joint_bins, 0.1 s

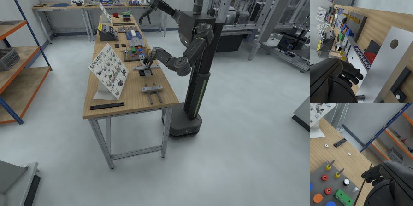R joints -65 71 92 126 88 -80 17, 361 -442 1209, 0 0 -100, 100 0 0, 81, tips 13 -10 103, 18 89 104, 3 89 105, -11 90 102, -24 88 86. L joints 58 40 -83 120 47 -49 -16, 438 10 978, 43 0 -90, 1 100 1, 63, tips 12 -1 104, 17 -77 105, 4 -77 105, -10 -78 102, -23 -79 90. Torso joints 827. Base. Camera 663 1138 1595, -19 -71 -67, -97 24 2

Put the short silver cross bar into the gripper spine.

128 128 128 128 128 128 128 255 128 128 128 128 128 128 128 128 128 128 128 128 128 128 128 131 129 130 131 132 125 128 200 128 128 128 128 128 128 128 128 128 128 128 128 128 128 128 128 128 128 128
